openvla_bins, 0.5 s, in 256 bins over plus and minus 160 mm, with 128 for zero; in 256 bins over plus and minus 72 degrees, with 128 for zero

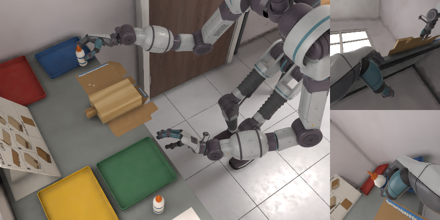R -419 -281 1618, -58 79 -21, -81 -51 29, 36, tips 21 31 153, 30 87 154, 6 87 154. L -2 151 1563, -95 16 27, 31 56 76, 101, tips 22 3 153, 30 -118 155, 6 -119 154. Base. Camera 2030, 3 -59 -81

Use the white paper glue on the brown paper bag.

128 129 130 126 128 128 46 128 128 128 128 128 128 128 128 128 128 128 128 128 128 128 215 128 128 128 128 128 128 128 128 128 128 128 128
